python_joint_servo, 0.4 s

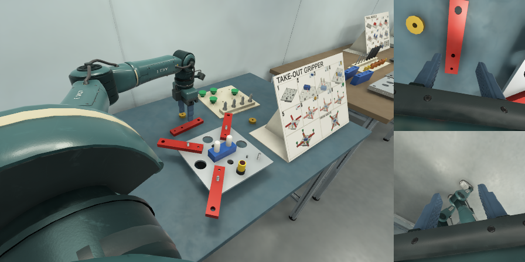R joints 98 97 -94 124 -89 93 -110, 310 -421 167, 0 0 -100, -68 -73 0, 60. L joints 67 70 -70 63 -95 86 -17, 456 574 84, -1 -1 -100, -15 -99 1, 58. Torso joints 406. Base. Head 50 40. Camera 84 65 523, 49 59 -64, 76 -64 0
right.servo_j([1.707, 1.691, -1.646, 2.163, -1.555, 1.627, -1.922])
right.gripper.move(0.060)
left.servo_j([1.176, 1.229, -1.229, 1.105, -1.660, 1.493, -0.289])
left.gripper.move(0.058)
torso.move(0.406)
base.move(0.000, 0.000, 0.000)
head.move(0.871, 0.699)

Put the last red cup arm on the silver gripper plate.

right.servo_j([1.707, 1.690, -1.646, 2.163, -1.555, 1.627, -1.922])
left.servo_j([1.139, 1.157, -1.239, 0.975, -1.673, 1.422, -0.260])
